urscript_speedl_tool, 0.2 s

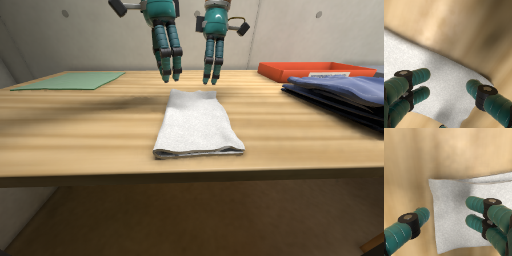R 46 92 421, -8 99 -7, 5 -7 -100, 40, tips 0 -29 145, 12 27 147, -12 27 147. L -59 67 352, 6 100 -1, -43 3 90, 40, tips 0 29 146, 12 -28 147, -12 -28 147. Base. Head 0 32. Camera 154, 0 53 85, 100 0 0

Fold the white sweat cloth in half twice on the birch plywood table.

speedl(in_tool([0.003, -0.010, 0.021, -0.04, 0.00, 0.03]), a=5) # right
rq_move(174) # right
set_thumb([0.000, 0.000, 0.000]) # right
set_index([0.000, 0.000, 0.000]) # right
set_middle([0.000, 0.000, 0.000]) # right
speedl(in_tool([-0.053, 0.095, 0.041, 0.17, 0.01, 0.67]), a=5) # left
rq_move(175) # left
set_thumb([0.000, 0.000, 0.000]) # left
set_index([0.000, 0.000, 0.000]) # left
set_middle([0.000, 0.000, 0.000]) # left
set_base([0.000, 0.000, 0.00])
set_head([0.00, 0.00])
